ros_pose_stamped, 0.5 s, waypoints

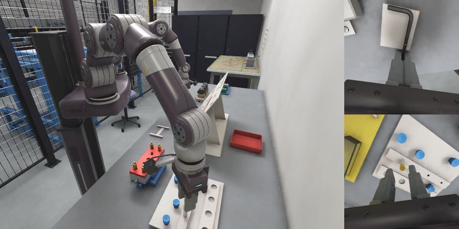R 328 -600 944, 0 0 -100, -23 97 0, 28. L 485 231 874, 0 0 -100, -78 -63 0, 5. Base. Camera 247 -892 1353, 13 88 -47, 99 -14 0
right_pose: {position: {x: 0.3283, y: -0.6003, z: 0.9445}, orientation: {x: -0.114, y: 0.994, z: 0.002, w: 0.001}}
right_gripper: {position: 0.0284}
left_pose: {position: {x: 0.4854, y: 0.2309, z: 0.8745}, orientation: {x: -0.902, y: 0.431, z: -0.001, w: 0.001}}
left_gripper: {position: 0.0045}
base: {forward: 0.0000, left: 0.0000, turn_left: 0.000}

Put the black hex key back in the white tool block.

right_pose: {position: {x: 0.3288, y: -0.6003, z: 0.9443}, orientation: {x: -0.114, y: 0.994, z: 0.002, w: 0.001}}
left_pose: {position: {x: 0.4855, y: 0.2308, z: 0.8748}, orientation: {x: -0.902, y: 0.431, z: 0.000, w: 0.002}}
left_gripper: {position: 0.0235}
base: {forward: 0.0000, left: 0.0001, turn_left: 0.000}
